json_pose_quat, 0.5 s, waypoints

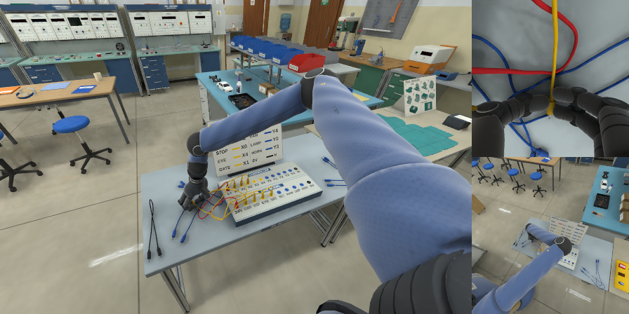R 746 -84 5, 13 15 -98, -33 94 10, 4, tips 0 -13 158, 15 12 159, -15 15 161. Base. Head -23 38. Camera 136 -39 750, 72 -31 -62, -39 -92 0
{"arm": {"position": [0.746, -0.084, 0.005], "rotation": [0.076, -0.164, 0.982, 0.063], "gripper": 0.004, "thumb": [0.000, -0.013, 0.158], "index": [0.015, 0.012, 0.159], "middle": [-0.015, 0.015, 0.161]}, "base": [0.000, 0.000, 0.000], "head": [-0.401, 0.665]}

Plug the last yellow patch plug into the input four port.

{"arm": {"position": [0.748, -0.081, 0.071], "rotation": [0.041, -0.120, 0.990, 0.056], "gripper": 0.000, "thumb": [0.000, -0.003, 0.152], "index": [0.015, 0.005, 0.156], "middle": [-0.015, 0.003, 0.155]}, "head": [-0.404, 0.665]}
